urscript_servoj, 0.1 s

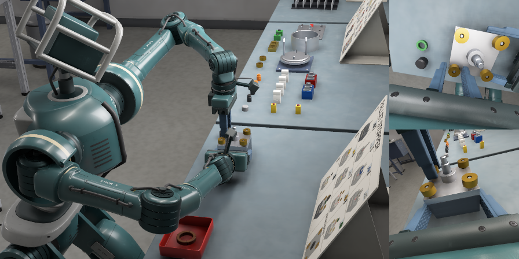R joints 84 11 -102 94 -37 10 -63, 398 218 27, -4 96 -29, 100 4 0, 84. L joints -43 116 53 122 109 -86 -129, 364 278 71, 0 0 -100, -1 -100 0, 30. Torso joints 279. Base. Camera 798 -1342 943, -28 84 -46, 96 28 -7
servoj([1.4579, 0.1936, -1.7749, 1.6321, -0.6403, 0.1668, -1.0972]) # right
rq_move(61) # right
servoj([-0.7571, 2.0285, 0.9279, 2.1335, 1.9107, -1.4929, -2.2535]) # left
rq_move(186) # left
set_torso([0.279])
set_base([0.000, 0.000, 0.0000])

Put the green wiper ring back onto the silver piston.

servoj([1.4592, 0.1943, -1.7756, 1.6337, -0.6415, 0.1677, -1.0981]) # right
rq_move(84) # right
servoj([-0.7469, 2.0307, 0.9294, 2.1298, 1.9206, -1.5003, -2.2296]) # left
